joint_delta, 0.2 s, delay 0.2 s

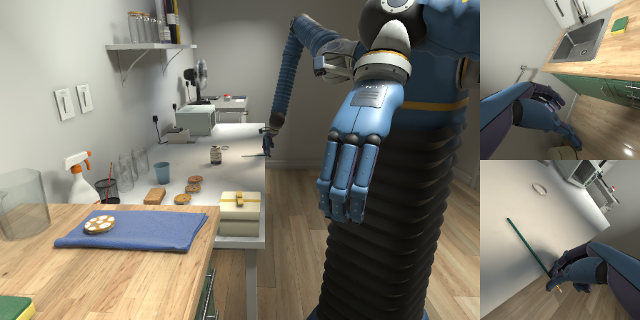R joints 58 132 -136 125 -164 46 -26, -132 -737 7, 4 10 -99, -39 -91 -11, 6, tips 15 29 144, 24 54 142, 7 47 143, -9 31 71. L joints 98 50 -89 116 65 -88 81, 679 200 393, -7 -2 -100, -96 -26 7, 70, tips 15 1 143, 23 -84 142, 6 -84 142, -11 -85 138. Torso joints 442. Camera 1016 381 585, -60 -72 -36, -76 65 -3

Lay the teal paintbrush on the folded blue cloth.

R500500500500500500500494t500512499i499495498m499498497r500500494 L500500500500500500500501t500500500i500500500m500499500r500500500
